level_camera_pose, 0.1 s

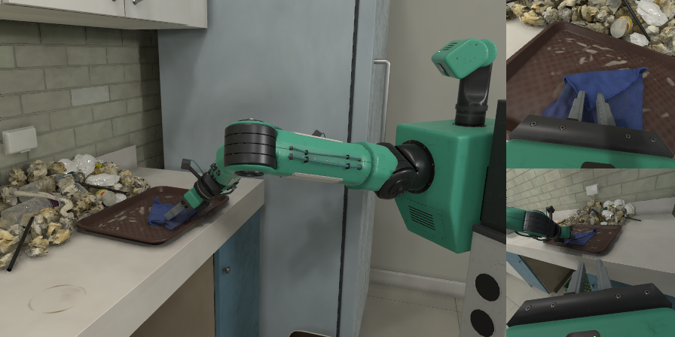R 93 377 1382, -96 23 -16, -16 0 99, 20. L -238 458 1215, -77 62 16, 20 0 98, 22. Camera 481, 0 25 97, 100 0 0
R523594595404523484484500599020 L440615554423562516520500598022

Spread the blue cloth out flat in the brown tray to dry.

L440615554424562516520500598022
